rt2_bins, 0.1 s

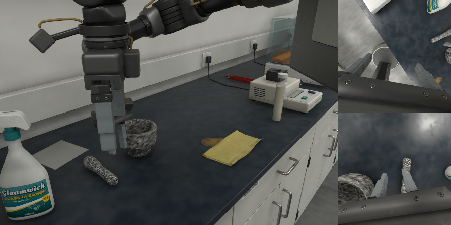R 504 -360 892, -11 17 -98, 57 82 8, 37. L 453 -60 1107, 0 0 -100, 0 -100 0, 110. Camera 381 339 1293, -3 -92 -39, -100 4 -1

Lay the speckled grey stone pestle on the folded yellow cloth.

0 139 128 124 120 123 118 111 128 128 128 128 128 128 0
